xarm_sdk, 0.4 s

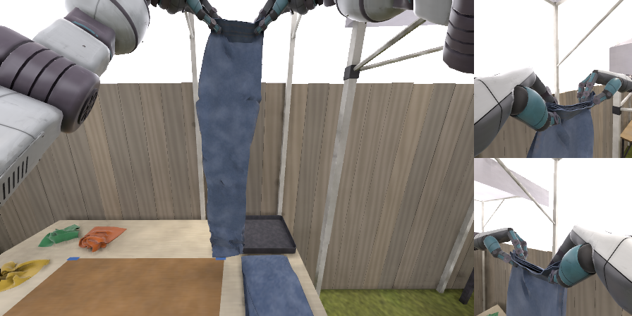R 807 -73 1920, 20 77 -61, 75 28 60, 1, tips 15 44 154, 26 64 155, 6 67 156. L 806 69 1920, 19 -77 -61, -76 28 -59, 1, tips 21 -44 154, 31 -65 156, 6 -64 155. Base. Head 0 14. Camera 129 1 1595, 97 0 -24, 0 -100 0
right.set_servo_cartesian([807.0, -73.0, 1919.7, 135.5, -31.7, 137.5])
right.set_gripper_position(6)
right.move_thumb(14.7, 44.5, 154.3)
right.move_index(25.6, 64.4, 155.1)
right.move_middle(6.1, 67.0, 156.2)
left.set_servo_cartesian([806.0, 69.5, 1919.7, -135.7, -31.8, -137.4])
left.set_gripper_position(5)
left.move_thumb(20.5, -43.7, 154.1)
left.move_index(31.1, -65.3, 155.5)
left.move_middle(5.9, -64.2, 155.0)
base.move(0.0, 0.0, 0.0)
head.move(-0.1, 14.1)

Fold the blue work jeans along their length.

right.set_servo_cartesian([805.9, -75.8, 1919.9, 135.5, -31.5, 137.5])
right.set_gripper_position(0)
right.move_thumb(24.4, 78.0, 141.9)
right.move_index(28.2, 44.8, 147.2)
right.move_middle(6.4, 56.1, 150.6)
left.set_servo_cartesian([804.8, 70.3, 1920.4, -135.7, -31.7, -137.4])
left.set_gripper_position(0)
left.move_thumb(24.8, -74.0, 142.9)
left.move_index(28.9, -46.8, 147.1)
left.move_middle(6.3, -55.3, 150.2)
base.move(0.4, -18.6, -0.1)
